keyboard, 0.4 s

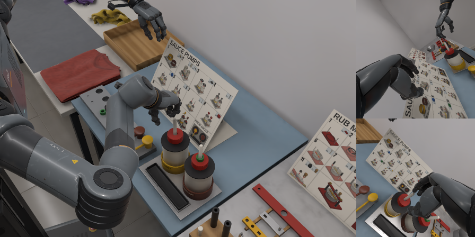R -46 806 748, 1 100 0, 70 0 72, 41, tips 17 18 123, 26 76 124, 6 76 124, -13 40 67. L -92 766 1135, 28 93 -24, -71 37 60, 40, tips 16 -18 124, 26 -75 125, 6 -75 125, -13 -40 67. Base. Camera 1967, 0 74 68, 100 0 0

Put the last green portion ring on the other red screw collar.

R> a61 f17 w52 q5 x2 thumb 0 2 0 index 0 -2 1 middle 0 -2 0 ring 0 0 -1
